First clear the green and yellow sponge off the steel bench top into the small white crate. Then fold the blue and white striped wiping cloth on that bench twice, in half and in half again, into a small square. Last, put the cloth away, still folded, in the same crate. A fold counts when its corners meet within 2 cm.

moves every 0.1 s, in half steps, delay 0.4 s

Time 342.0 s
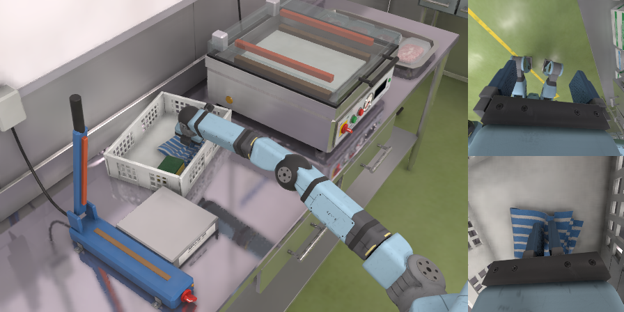C541 R464797608496590544590522462011e541752522 L491778359500600500485500599094e530774277

R507506500498502496500
hold
hold
hold
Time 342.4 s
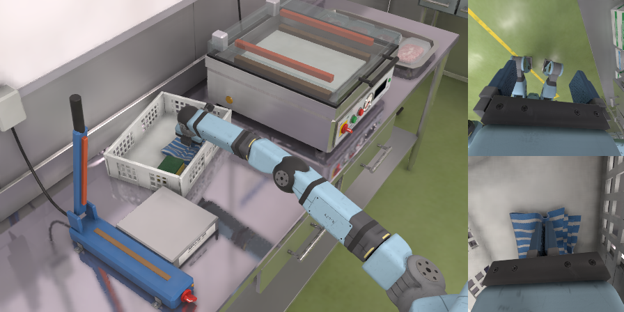C541 R466797607500590543590518461003e540753520 L491778359500600500485500599094e530774277

R502504501
hold
hold
hold
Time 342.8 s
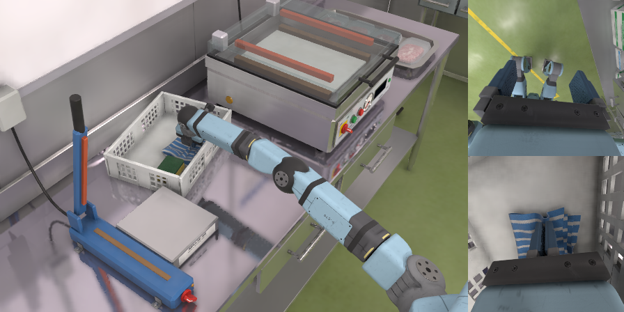C541 R466797607501591542590517460003e540753520 L491778359500600500485500599094e530774277

R502502501
R502500501499502502500
R503498499498504503500
R502496497497506505500
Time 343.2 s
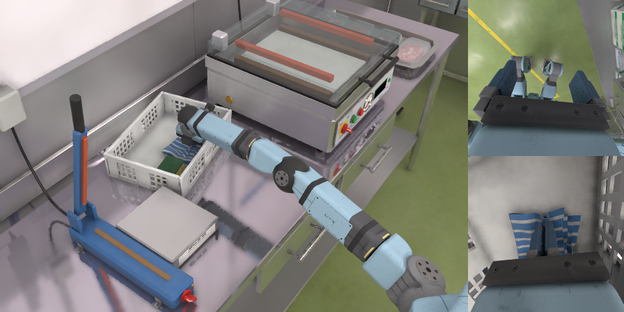C541 R466797607502591542590517460003e540753520 L491778359500600500485500599094e530774277

R500496496499508506500
R500496496499510506500
R500498496499510506500
R500500496499510506500
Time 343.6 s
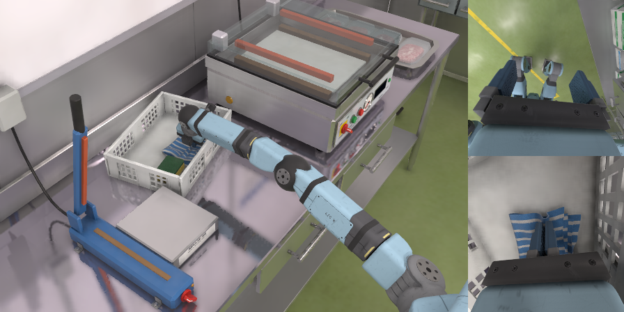C541 R467797607501591541589518458003e541752521 L491778359500600500485500599094e530774277

R499498495499510506500
R497498493500508504500
R499500495500506504500
R498500496500506504500
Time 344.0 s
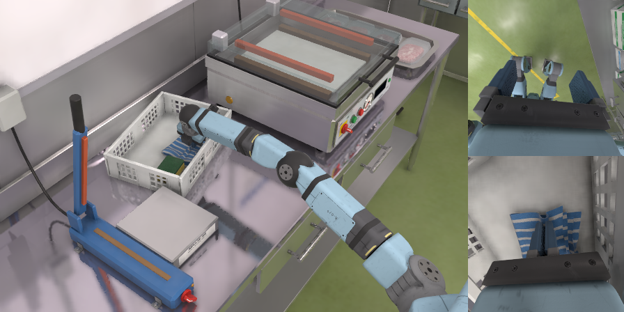C541 R467796606499592540585522451003e542749521 L491778359500600500485500599094e530774277

hold
hold
hold
R500498500
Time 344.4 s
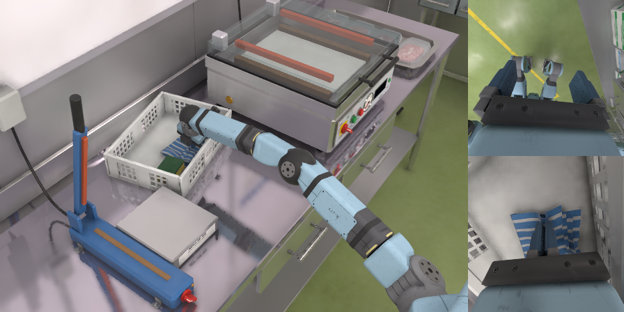C541 R466796604498592540580525446003e543746522 L491778359500600500485500599094e530774277

R500496500
R500492500499498497500
R500490500
R498490499501500498500
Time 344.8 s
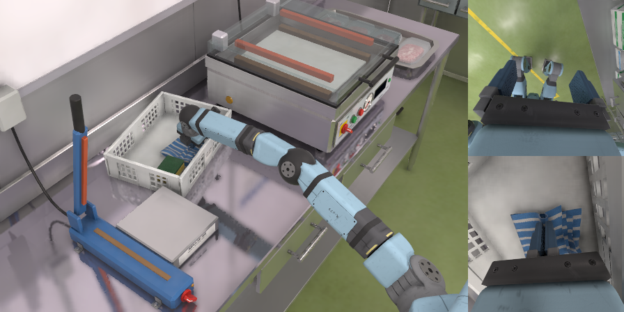C541 R466796604498592540580525445003e543747522 L491778359500600500485500599094e530774277

R500490500502500497500
R501488498501498494500
R502490497501496491500
R502490497502496489500
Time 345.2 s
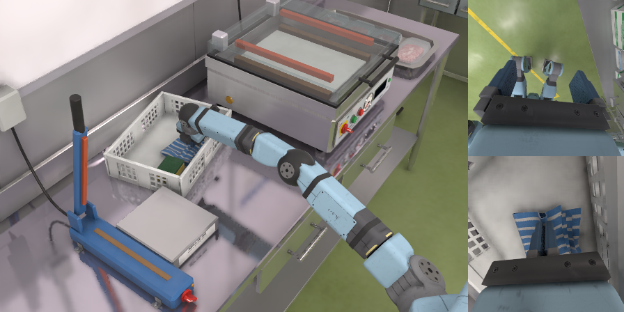C541 R466794604499592540581524446003e543747521 L491778359500600500485500599094e530774277

R502492497503496488500
R505496496503496488500
R508500495502496489500
R508502495502496489500
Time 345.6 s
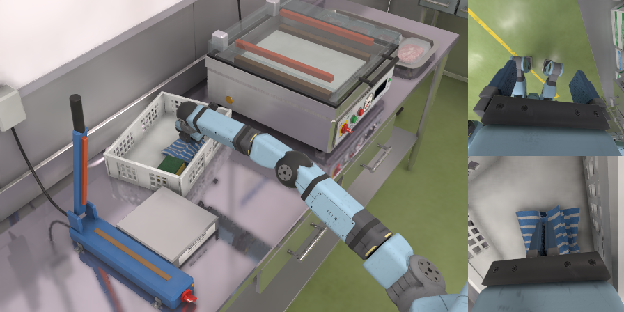C541 R466792604503591541583520448003e541748520 L491778359500600500485500599094e530774277

R508504495502496489500
R505506496501496491500
R505504496500496493500
hold
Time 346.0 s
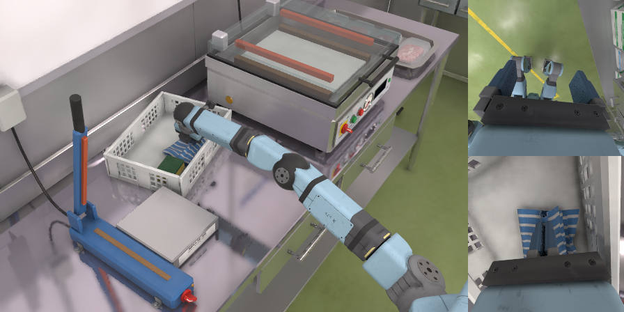C541 R468791603510590543586514451003e539749519 L491778359500600500485500599094e530774277

hold
hold
R501502498501500498500
R503504499500500496500
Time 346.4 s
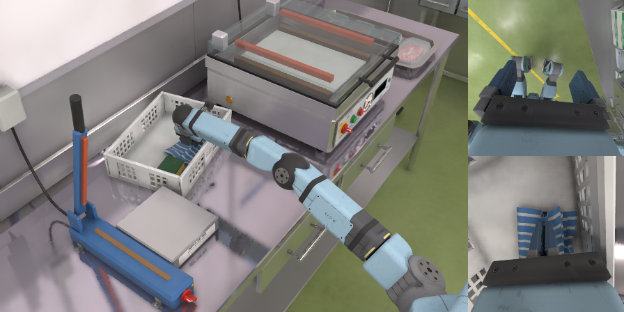C541 R469792602514589543588508454003e539748518 L491778359500600500485500599094e530774277

R502506497501500494500
R503510495502500492500
R503508495502500492500e492500490
R502508497501500494500
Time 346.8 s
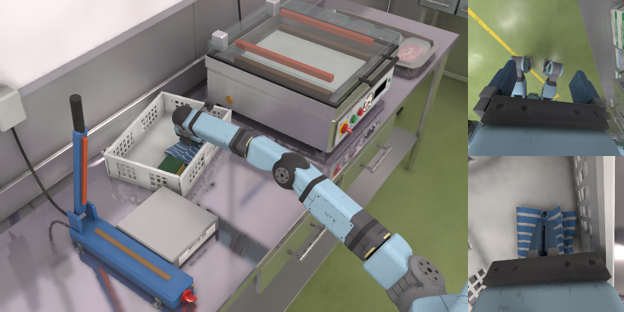C541 R469792602515589544588508454003e539748518 L491778359500600500485500599094e530774277

R501510498500500496500
R503512499500500496500
R501508498
R501506498501500498500
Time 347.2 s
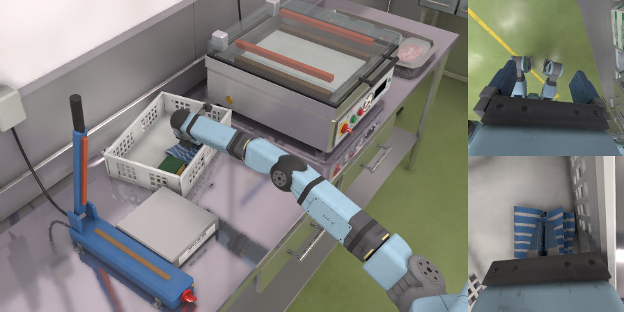C541 R469794601520587545589503454003e538748517 L491778359500600500485500599094e530774277

hold
hold
hold
R500502500500500500514
